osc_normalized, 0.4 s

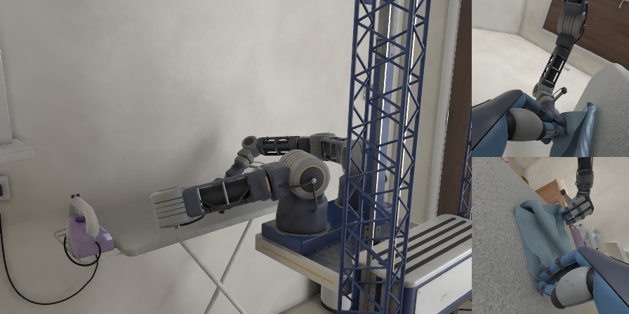R 789 -62 892, 16 29 -94, -44 88 19, 0, tips 13 35 102, 17 46 104, 4 49 104, -10 45 102. L 665 46 934, 36 -65 -67, -18 66 -73, 0, tips 11 -35 105, 19 -41 105, 4 -39 106, -10 -38 103. Camera -620 1012 1498, 76 -60 -25, -62 -79 0

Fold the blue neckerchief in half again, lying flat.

[-0.004, 0.011, 0.008, 0.267, 0.138, -0.001, 0.97, 0.000, -0.022, 0.011, 0.000, 0.004, 0.007, 0.000, 0.000, 0.000, 0.000, -0.009, 0.000, 0.000, 0.000, 0.000, 0.000, 0.000, 0.000, 1.00, 0.000, 0.000, 0.000, 0.000, 0.000, 0.000, 0.000, 0.000, 0.000, 0.000, 0.000, 0.000]
